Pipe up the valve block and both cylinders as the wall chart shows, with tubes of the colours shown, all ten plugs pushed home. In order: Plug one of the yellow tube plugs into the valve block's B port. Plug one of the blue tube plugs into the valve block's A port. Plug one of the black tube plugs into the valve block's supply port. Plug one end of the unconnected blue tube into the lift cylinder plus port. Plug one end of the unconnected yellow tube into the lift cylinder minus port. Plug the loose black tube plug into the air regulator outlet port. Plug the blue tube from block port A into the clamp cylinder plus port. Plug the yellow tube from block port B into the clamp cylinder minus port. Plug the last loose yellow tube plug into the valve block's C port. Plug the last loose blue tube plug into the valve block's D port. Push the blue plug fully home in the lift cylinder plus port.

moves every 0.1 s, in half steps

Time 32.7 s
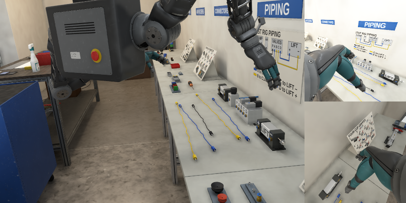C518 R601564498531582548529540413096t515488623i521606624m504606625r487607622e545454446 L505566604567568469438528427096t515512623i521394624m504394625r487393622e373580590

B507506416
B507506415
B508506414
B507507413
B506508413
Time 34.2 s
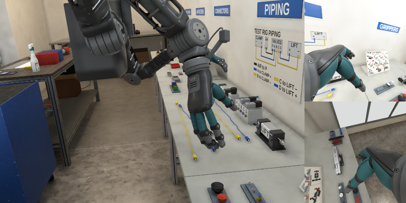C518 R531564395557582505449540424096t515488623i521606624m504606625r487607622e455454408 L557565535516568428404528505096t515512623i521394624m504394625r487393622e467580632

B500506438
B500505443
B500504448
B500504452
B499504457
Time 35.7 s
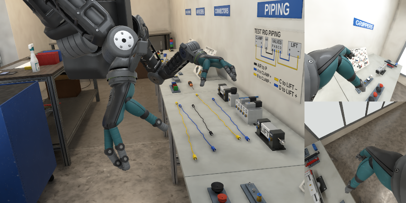C518 R487564379555582487428540444096t515488623i521606624m504606625r487607622e416454415 L555566505493568427410528534096t515512623i521394624m504394625r487393622e501580623

hold
R500506500e500506500 L500506500e500506500
R500522500e500522500 L500522500e500522500
R500538500e500538500 L500538500e500538500
R500548500e501546498 L500548500e499544502
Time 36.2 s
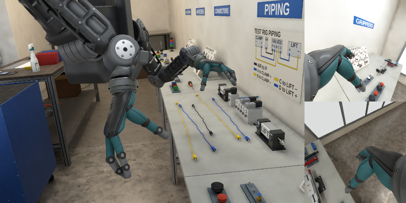C518 R487570379555582487428540444096t515488623i521606624m504606625r487607622e417458415 L555571505493568427410528534096t515512623i521394624m504394625r487393622e501585623

R500548500e501546498 L500548500e497544500
R500542500e499542502 L500542500e500544500
R500528500e496532505 L500528500e504534498
R500510500
hold
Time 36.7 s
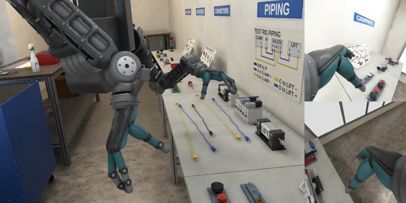C518 R487578379555582487428540444096t515488623i521606624m504606625r487607622e416467416 L555579505493568427410528534096t515512623i521394624m504394625r487393622e501594623

hold
hold
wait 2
Li499500500m500510500r500504501
Li497500500m500534493r500524499
Li495500500m501555471r501558481
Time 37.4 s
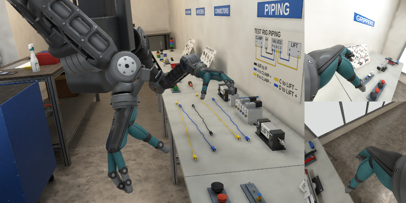C518 R487578379555582487428540444096t515488623i521606624m504606625r487607622e416467415 L555579505493568427410528534096t515512623i520394624m504407625r487401622e501594623

Li495500500m502549457r502560455
Lm502528461r503539449
Lm501508479
Lm501502492r501501485
Lm500500495
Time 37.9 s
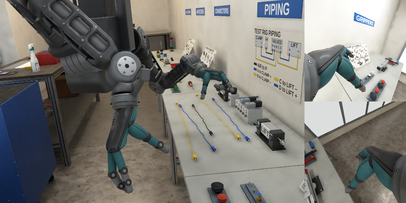C518 R487578379555582487428540444096t515488623i521606624m504606625r487607622e416467415 L555579505493568427410528534072t515512623i515395624m506456578r490460568e501594623

Lr500499497
hold
hold
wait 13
L508512516502498501500t500490501i500516501
L517528533505494504500t500488501i500517498
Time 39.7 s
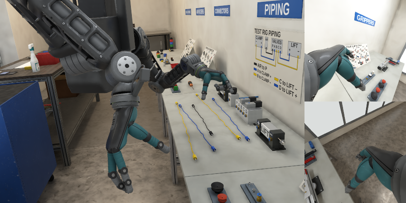C518 R487578379555582487428540444096t515488623i521606624m504606625r487607622e416467415 L556581507493568427410527533062t515507624i515404625m506456575r490460566e501593624

L528546552509490504500t500487501i500515496
L536558562511488506500t500490497i501514483
L541564569512488507500t500489491i501512485
L543568573512486507500t501487483i501510489
L540570573512486507500t501490485i501509497
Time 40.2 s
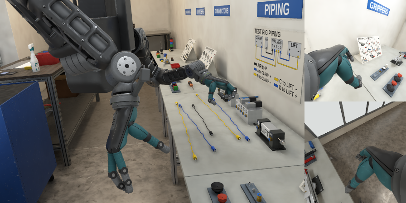C518 R487578379555582487428540444096t515488623i521606624m504606625r487607622e416467415 L565595523497574433405519526034t516489616i516424608m506456575r490460566e495587636

L537570571514486505500t501489490i501505499
L537572571514486505500t501490497i501505500
L539572570514484508500t501490499i501504500
L542572570514486508500t499499499i500505499m500500499r500500499
L542572570514486505500t500501500i500502500r500501500
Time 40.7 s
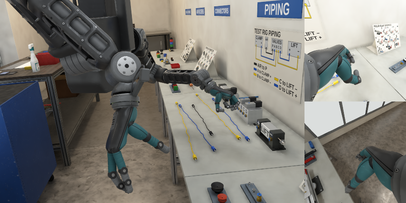C518 R487578379555582487428540444096t515488623i521606624m504606625r487607622e416467415 L577617544500582443402510514016t517476606i517433607m506456574r490460566e491583642

L542572570514486505500t500499500
L542572570512486507500r500500501
L541572569512484507500i500501500
L539574568514484508500t500493498i501508497m500500498r500499498
L533574563514486508500t500498500i499500500m500500501r500500499
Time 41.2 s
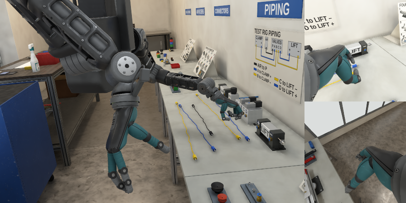C518 R487578379555582487428540444096t515488623i521606624m504606625r487607622e416467415 L586635562501588452400503503012t517473606i518435607m506456573r490460566e491583642

L532572557512488504500i500498500m500500501
L526566548509492502500t500502501i499496502r500500501
L521560539
L518546529
L513532520
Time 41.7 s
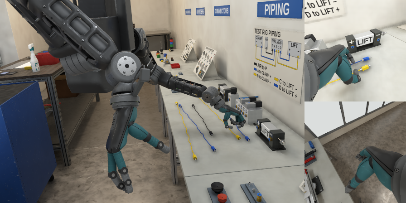C518 R487578379555582487428540444096t515488623i521606624m504606625r487607622e416467415 L594652574501591458400500497013t517472606i517433608m506456574r490460566e493585639

L506518509
hold
hold
hold
L500506480499494502500
L500514460499490502500
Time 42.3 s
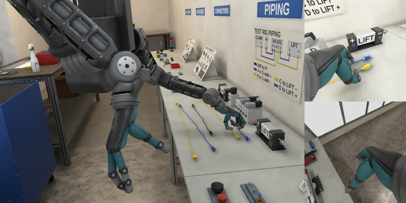C518 R487578380555582487428540444096t515488623i521606624m504606625r487607622e416467415 L594654574502591458400500495013t517473606i517433608m506456574r490460566e493586637

L500526450500490500500e497540455
L503534457500492500500
L503534472
L503526487
L498516496
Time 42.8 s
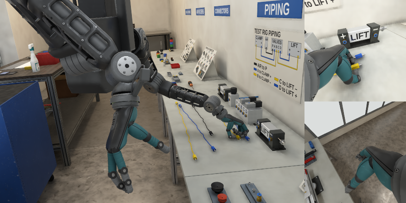C518 R487578379555582487427540444096t515488623i521606624m504606625r487607622e416467416 L595662564504590457401500490013t517473606i517434608m506456574r490460566e493594628

hold
hold
hold
Lt500495500i500505500
hold
Li501505500
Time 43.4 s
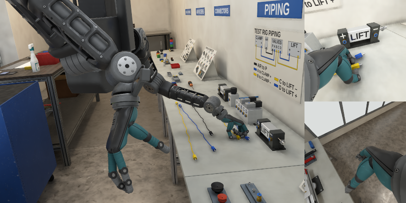C518 R488578379555582487428540444096t515488623i521606624m504606625r487607622e416467416 L595662564505590458401500490009t518470606i518436608m506456574r490460566e493594627

L496506499t500500501i501505500
Lt500503500i501505500
Li500505500
Lt500494497i501507496m500500499r500500499
Lt501486494i502512493m500500497r500500497
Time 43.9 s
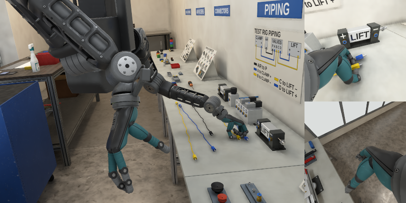C518 R488578379555582487428540444096t515488623i521606624m504606625r487607622e416467416 L595662564505590458401500490007t518471606i518441608m506456574r490460566e493594627

Lt502480490i504516489
Lt502482491i503516491m500500497r500500497
Lm500500497r500500497
L496496499t502483491m500500497
L496482499t502483491i503516491m500500497r500500497
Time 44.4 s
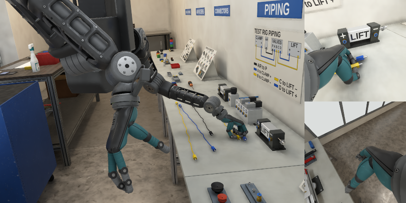C518 R487578380555582487428540444096t515488623i521606624m504606625r487607622e416467416 L595662565504590458401500490002t518466606i519442606m506456569r490459561e493594628

L498464503499494502500t502484492i502515492m500500497r500499497
L501450508496486505500t501489495i501512495m500500497
L503444512494476505500t501492496i502508497m500500497r500499497
L503444515492470507500m500500497
L501448521491466508500i502509496r500499498
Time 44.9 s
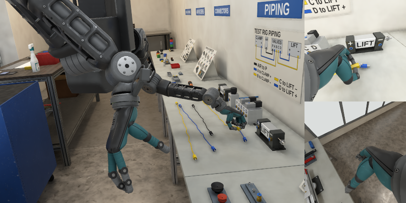C518 R487578379555582487428540444096t515488623i521606624m504606625r487607622e416467416 L595649567508589455404495474003t517467607i519442607m506456564r490458557e489595628

L504452528490466510500i501508496m500499498
L505462539491466508500r500499499
L505472546491466508500
L504484551491464508500
L502492554491464508500e488502496
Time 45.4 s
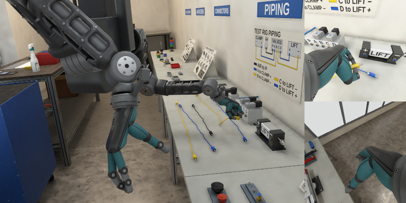C518 R487578379555582487428540444096t515488623i521606624m504606625r487607622e416467416 L596640576515586451416485448003t517467607i519442607m506455562r490457555e484597626

L500498556491466508500
L500502560493466510500
L500506560493466510500
L499508557491466508500
L499508557491466508500
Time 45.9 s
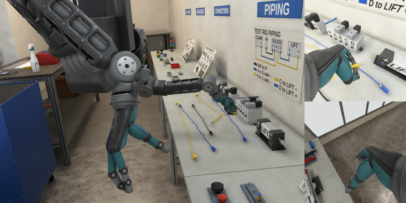C518 R487578379555582487428540444096t515488623i521606624m504606625r487607622e416467415 L596640593525583450440473424003t517467607i519442607m506455562r490457555e481598624

L498508559491466508500
L499508557491466508500
L498512556491464508500e503504492
L499512554493464510500
L499512554493466510500
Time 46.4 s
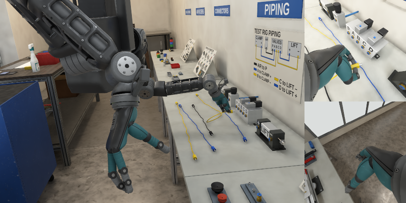C518 R487578379555582487428540444096t515488623i521606624m504606625r487607622e416467415 L596643608535581453470462412003t517467607i519442607m506455562r490457555e481599622

L503512555491466508500
L503514555491466508500
L509516554491468508500
L513522555492472507500
L524526551495480506500
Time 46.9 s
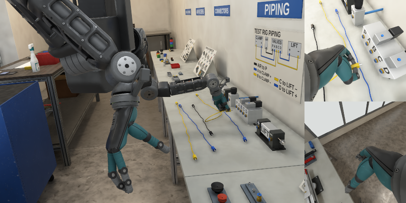C518 R487578379555582487428540444096t515488623i521606624m504606625r487607622e416467415 L598647623542580457500453412003t517467607i519442607m506455562r490457555e486600619

L533530543499490504500
L537526528t502491495i501509496
L530520513t502489494i502511495
L520512503501500498500t502487493i502512494
L510504500t501491495i501508496
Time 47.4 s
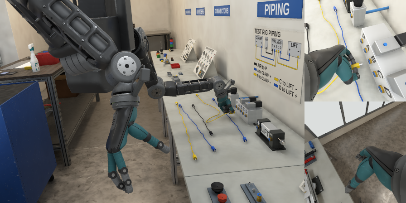C518 R487578379555582487428540444096t515488623i521606624m504606625r487607622e416467415 L605653630542581459504453412003t518467607i519442607m506455562r490457555e495599618

hold
hold
hold
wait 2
L507496500
L514494501500502500500
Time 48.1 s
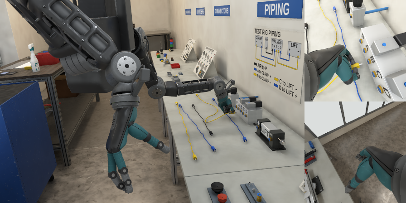C518 R487578379555582487428540444096t515488623i521606624m504606625r487607622e416467415 L607653630543581459504453412003t518467607i518442607m506455562r490457555e496599617

L517490501
L514490501e511494508
L512494501e510494507
L509498502
L506500499
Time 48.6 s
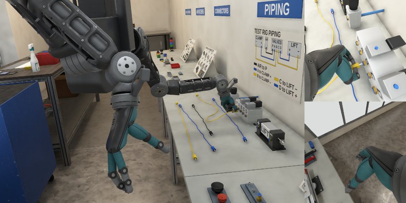C518 R487578379555582487428540444096t515488623i521606624m504606625r487607622e416467416 L610651630542581459503453412003t518467607i518442607m506455562r490457555e500597618

hold
L502502501
L502504501
L503506500
L501506498
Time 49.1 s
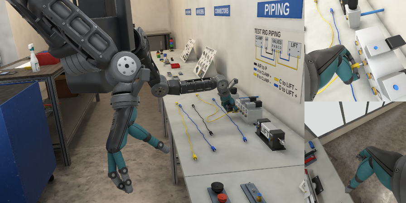C518 R487578379555582487428540444096t515488623i521606624m504606625r487607622e416467416 L611652630542581459504453412003t517467607i518442607m506455562r490457555e500597618

hold
hold
L504498501
L506496502
hold
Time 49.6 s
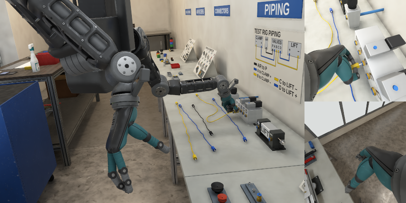C518 R487578379555582487428540444096t515488623i521606624m504606625r487607622e416467416 L611652630542581459504453412003t517467607i518442607m506455562r490457555e501597618

L503498500
hold
hold
L508498499t502489494i502511494
L514498498t502487493i503512493
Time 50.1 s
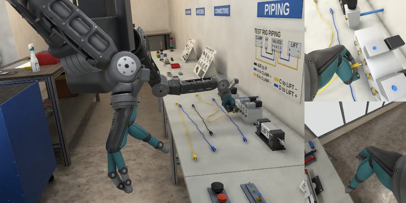C518 R487578379555582487428540444096t515488623i521606624m504606625r487607622e416467416 L612652630542581459504453412003t517467606i518442607m506455562r490457555e501597618

L518496499t502485492i503514492
L522492497500502497500t502484491i502516491
L525486494500502497500t503483490i499518489
L525486494t505483491
L526486495i504518489
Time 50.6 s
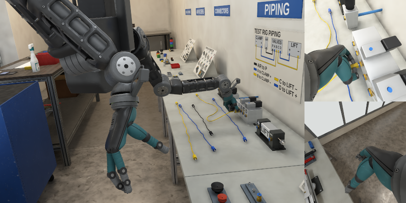C518 R487578379555583487427539444096t515488623i521606624m504606625r487607622e416467416 L614652630542581459504453412002t516465605i518441607m506455562r490457555e504596617

L531484496
L530486497
L526490499
hold
L520488497
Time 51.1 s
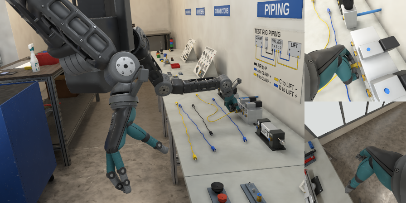C518 R487578379555583487427539444096t515488623i521606624m504606625r487607622e416467416 L615652630542581459504453412002t515465605i518441608m506455562r490457555e506595616

L511490498
L501492498
L497496498
L494500498t503484491
L493500500
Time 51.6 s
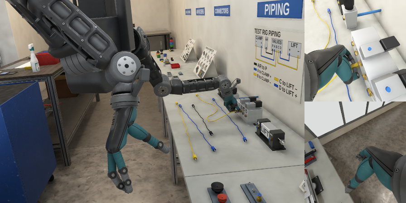C518 R487578379555582487427540444096t515488623i521606624m504606625r487607622e416467416 L614652630543580458503453412002t517465606i518441608m506455562r490457555e504596617

L493502500
L493502500
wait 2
L494500501
Lt501487493i503514492
L497500500t500495498i501505498
Lt500501500i500499500
Lt501503501i500497500
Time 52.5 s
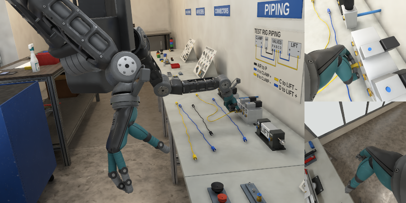C518 R487578379555582487428540444096t515488623i521606624m504606625r487607622e416467416 L614652630543580458503453412004t517466606i518440609m506455562r490457555e504596617

Lt500505500i499496499
L497500500t500507500i499493499m500501505r500502505
Lm500501506r500501505
Lt500502500i500497500m500500506r500501505
Lm500500506r500501506
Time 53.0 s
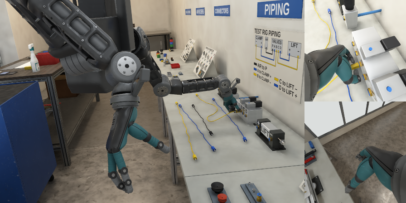C518 R487578379555582487428540444096t515488623i521606624m504606625r487607622e416467416 L614652630543580458503453412014t517474606i517433608m506456568r490458560e503596617

Lm500500505
Lm500501504r500501504
hold
Lm500500501r500500501
L499498502m500500501
L490482507
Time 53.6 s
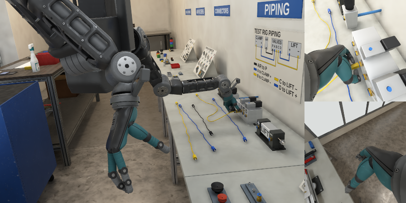C518 R487578379555582487428540444096t515488623i521606624m504606625r487607622e416467416 L614652630543580458503453412013t517473606i518433608m506457574r490460566e503596617

L480464510501502498500
L475454503502512497500
L473456489505524494500
L479464474506532492500
L483474462506536492500e466496525
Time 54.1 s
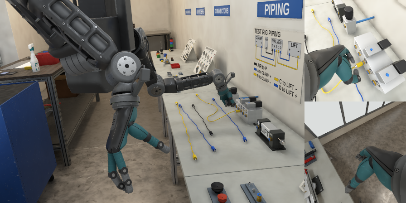C518 R487578379555582487428540444096t515488623i521606624m504606625r487607622e416467416 L608642629540580456491456411013t517473606i518433608m506457574r490460566e494597622

L490478454507536490500e473494522
L492482454507536490500
L494488452507538490500
L494490452507538490500
L495490451507536490500
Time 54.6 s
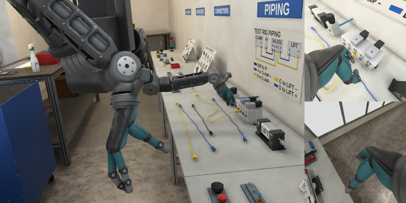C518 R487578379555582487428540444096t515488623i521606624m504606625r487607622e416467415 L605637617531581450458464417013t517473606i518433608m506457574r490460566e488596627

L496492452507536490500
L498494450506538492500
L499496449506538492500
L499498449507536490500
L496500449507536490500
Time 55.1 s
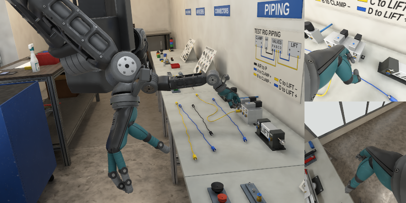C518 R487578379555582487428540444096t515488623i521606624m504606625r487607622e416467415 L604636603519582447429474434013t517473606i518433608m506457574r490460566e487594630

L496502449507536490500
L498504450507536490500
L499506452507536490500
L499510452507538490500
L498514453507538490500
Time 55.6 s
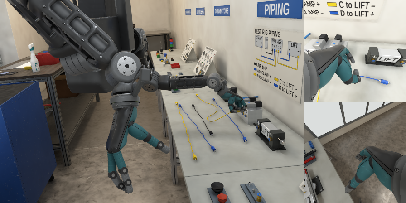C518 R487578379555582487428540444096t515488623i521606624m504606625r487607622e416467415 L603637589507585449408486464013t517473606i518433608m506457574r490460566e489592632

L497516455507536490500
L497522455507536490500
L500526454509536492500
L500528457508536493500
L499530459506536492500
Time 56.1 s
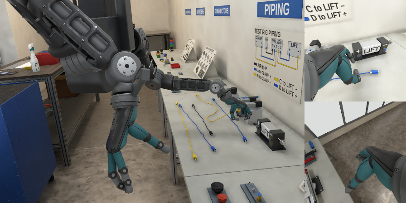C518 R487578379555582487427540444096t515488623i521606624m504606625r487607622e416467415 L602644577498589454400496496013t517473606i518433608m506457574r490460566e495590632

L495536464506530492500
L495540466505522494500
L496538472502512497500
L497530480
L498516489
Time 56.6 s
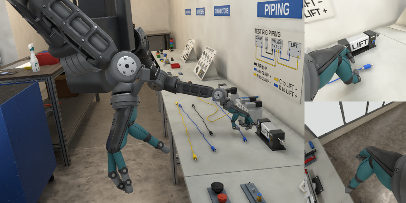C518 R487578379555582487427540444096t515488623i521606624m504606625r487607622e416467415 L601653569494591458401500514013t517473606i518433608m506457574r490460566e499591628

hold
hold
hold
L500508480
L500516460499502502500
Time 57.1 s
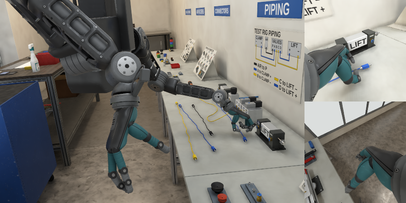C518 R487578380555582487428540444096t515488623i521606624m504606625r487607622e416467415 L601655566494591458401500514013t517473606i518433608m506457574r490460566e499592627

L499526452
L498530460500502500500
L497530475
L498524486
L502514494
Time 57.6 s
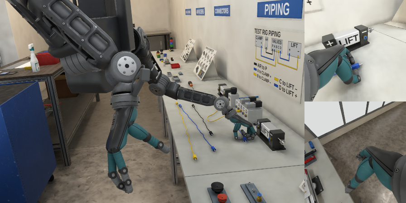C518 R487578379555582487427540444096t515488623i521606624m504606625r487607622e416467415 L601661558493591458401499515013t517473606i518433608m506457574r490460566e501596620

hold
hold
Lt500495500i500505500
hold
hold
Li501505500
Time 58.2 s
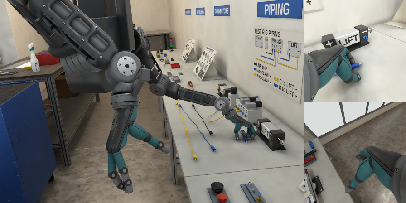C518 R487578379555582487428540444096t515488623i521606624m504606625r487607622e416467415 L601662558493591458401500515007t518469606i518438608m506457574r490460566e501596620

Lt500499500i501505500
Lt500503500i500501500
Lt500495497i501505497m500500499r500500499
Lt501488494i502511493m500500497r500500497
L497502500t502482491i503515491
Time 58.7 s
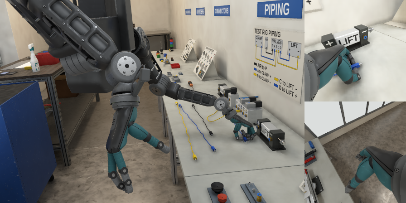C518 R487578379555582487428540444096t515488623i521606624m504606625r487607622e416467415 L601662558493591458401499515004t518468605i519441606m506457573r490460565e501596620

Lt501488495i502510495m500500497r500500497
Lt501488495i502510497m500500497r500500497
L500498500m500500497
L499486502t501486493i501512494m500500497r500500497
L499468504t502487493m500500497r500499497
